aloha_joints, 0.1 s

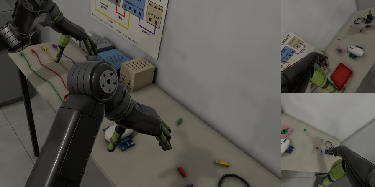R joints 100 35 -62 87 -113 99 -136, 556 -188 245, 0 1 -100, 100 0 0, 96, tips 15 -12 123, 21 106 124, 4 106 125, -13 107 122, -28 104 102. L joints 88 40 -42 106 65 -115 47, 478 211 243, 0 1 -100, -100 0 0, 96, tips 15 12 123, 21 -106 124, 4 -106 125, -13 -107 122, -28 -104 102. Torso joints 280. Base. Camera 380 -548 685, 34 73 -60, 94 -33 12
[1.535, 0.706, -0.728, 1.842, 1.138, -2.010, 0.819, 1.00, 0.015, 0.012, 0.123, 0.021, -0.106, 0.124, 0.004, -0.106, 0.125, -0.013, -0.107, 0.122, -0.028, -0.104, 0.102, 1.746, 0.616, -1.086, 1.515, -1.965, 1.734, -2.368, 1.00, 0.015, -0.012, 0.123, 0.021, 0.106, 0.124, 0.004, 0.106, 0.125, -0.013, 0.107, 0.122, -0.028, 0.104, 0.102, 0.280, 0.000, 0.000, 0.000]

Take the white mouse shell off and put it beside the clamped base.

[1.531, 0.711, -0.725, 1.841, 1.140, -2.007, 0.816, 1.00, 0.015, 0.012, 0.123, 0.021, -0.106, 0.124, 0.004, -0.106, 0.125, -0.013, -0.107, 0.122, -0.028, -0.104, 0.102, 1.748, 0.610, -1.089, 1.512, -1.967, 1.736, -2.367, 1.00, 0.015, -0.012, 0.123, 0.021, 0.106, 0.124, 0.004, 0.106, 0.125, -0.013, 0.107, 0.122, -0.028, 0.104, 0.102, 0.280, 0.033, 0.028, 0.038]
